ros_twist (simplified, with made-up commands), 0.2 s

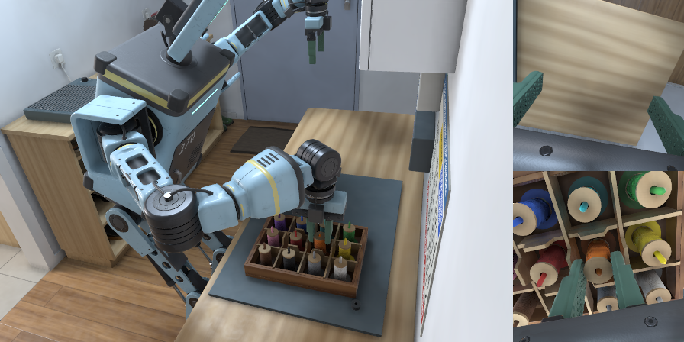R 537 -245 79, 1 -1 -100, 100 2 1, 26. L 401 344 308, 0 0 -100, 0 100 0, 110. Base. Camera 700 -957 751, -33 77 -55, 94 33 -9

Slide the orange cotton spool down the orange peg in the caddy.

right_twist: {linear: {x: 0.000, y: -0.001, z: -0.039}, angular: {x: 0.00, y: 0.00, z: 0.00}}
right_gripper: {position: 0.017}
left_twist: {linear: {x: 0.000, y: 0.000, z: 0.000}, angular: {x: 0.00, y: 0.00, z: 0.00}}
left_gripper: {position: 0.110}
cmd_vel: {linear: {x: 0.000, y: 0.000}, angular: {z: 0.00}}
